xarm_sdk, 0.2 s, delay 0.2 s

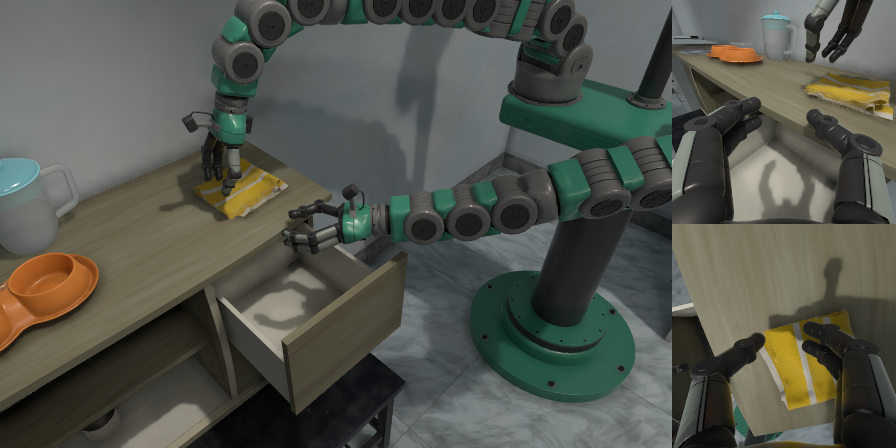R 879 -483 874, 30 -7 -95, -21 -98 1, 41, tips 0 -30 146, 12 29 146, -12 28 147. L 837 -320 826, 64 -76 -12, -77 -64 0, 50, tips 0 34 146, 12 -33 146, -12 -33 147. Camera 1279 233 1407, -55 -55 -64, -70 72 -2
right.set_servo_cartesian([879.5, -483.3, 874.3, 179.5, -17.8, -12.0])
right.set_gripper_position(278)
right.move_thumb(0.0, -29.9, 145.8)
right.move_index(11.5, 28.7, 146.5)
right.move_middle(-11.5, 28.1, 146.8)
left.set_servo_cartesian([837.2, -319.9, 826.4, -177.7, -83.0, -52.5])
left.set_gripper_position(336)
left.move_thumb(0.0, 34.1, 145.6)
left.move_index(11.5, -32.9, 146.5)
left.move_middle(-11.5, -32.7, 146.8)

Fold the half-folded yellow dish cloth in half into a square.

right.set_servo_cartesian([847.6, -480.7, 874.0, 173.6, -14.9, 16.0])
right.set_gripper_position(157)
right.move_thumb(0.0, -16.6, 142.7)
right.move_index(11.5, 18.2, 145.0)
right.move_middle(-11.5, 18.0, 145.2)
left.set_servo_cartesian([837.2, -320.0, 826.7, -177.2, -83.0, -53.0])
left.set_gripper_position(335)
left.move_thumb(0.0, 33.6, 145.3)
left.move_index(11.5, -33.0, 146.4)
